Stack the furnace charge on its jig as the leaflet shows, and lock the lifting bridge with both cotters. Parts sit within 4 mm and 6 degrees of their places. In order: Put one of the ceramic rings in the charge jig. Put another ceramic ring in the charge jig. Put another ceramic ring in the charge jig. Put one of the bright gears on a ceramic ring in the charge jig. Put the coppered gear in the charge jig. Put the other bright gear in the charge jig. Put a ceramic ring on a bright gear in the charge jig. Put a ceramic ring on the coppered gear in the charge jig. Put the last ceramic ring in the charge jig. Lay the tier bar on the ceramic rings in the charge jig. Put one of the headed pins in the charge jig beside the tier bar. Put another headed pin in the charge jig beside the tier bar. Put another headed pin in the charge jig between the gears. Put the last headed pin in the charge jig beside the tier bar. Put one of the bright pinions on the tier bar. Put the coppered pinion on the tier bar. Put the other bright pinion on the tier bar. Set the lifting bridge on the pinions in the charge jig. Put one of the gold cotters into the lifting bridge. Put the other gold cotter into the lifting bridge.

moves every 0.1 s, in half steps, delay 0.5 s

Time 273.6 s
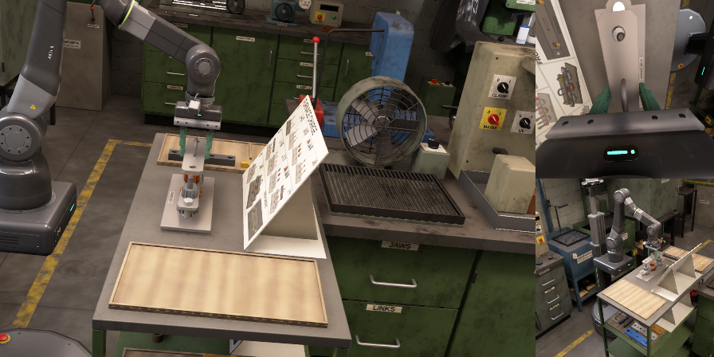C523 R473646607500600500400500495050e396536607

R496500500
R496504500
R497506501
R497506501
R497504501
R496504499
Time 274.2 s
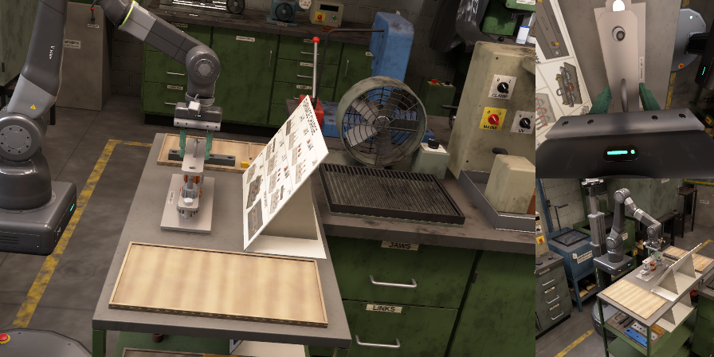C523 R473647607500600500400500495050e396536607

R496506499
R498508499
R498510499
R496512500
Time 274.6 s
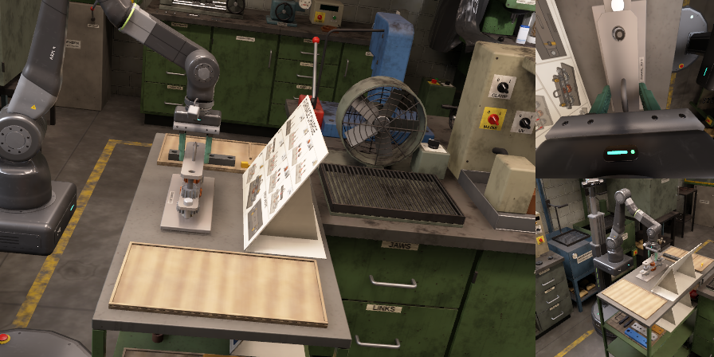C523 R473649607500600500400500495050e397537608

R496512500
R496510500
R497508501
R497502501
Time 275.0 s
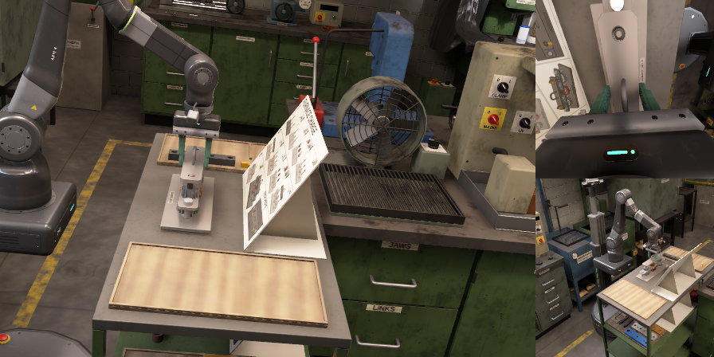C523 R473652607500600500400500495050e399537608

R497498501
hold
hold
hold
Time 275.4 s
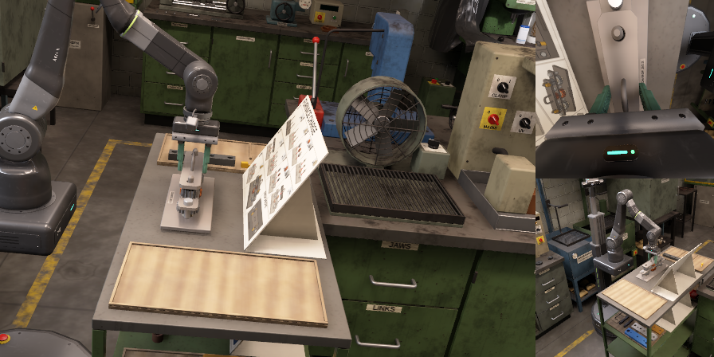C523 R473656607500600500400500495050e401538608

hold
R496500499502500501516
hold
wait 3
R500494500
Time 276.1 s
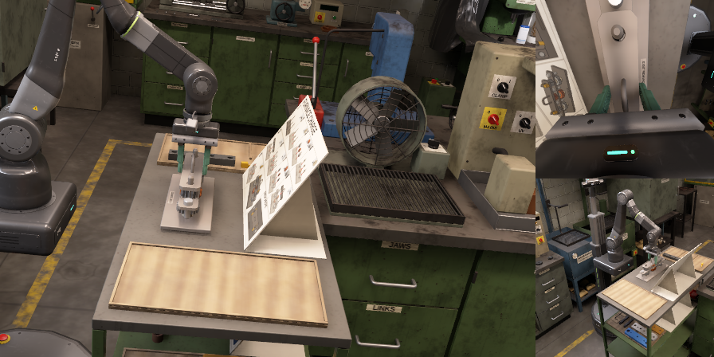C523 R473657607500600500400500495050e402538608

R500486500
R500474500
R501462503
R500452506
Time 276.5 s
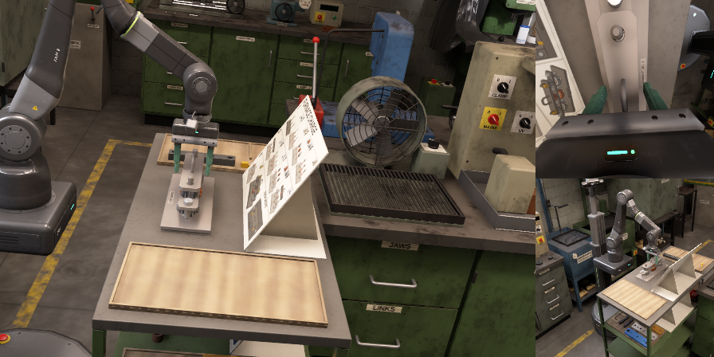C523 R472657607500600500400500495066e402538608

R497450508
R497452509
R497460509
R498470510
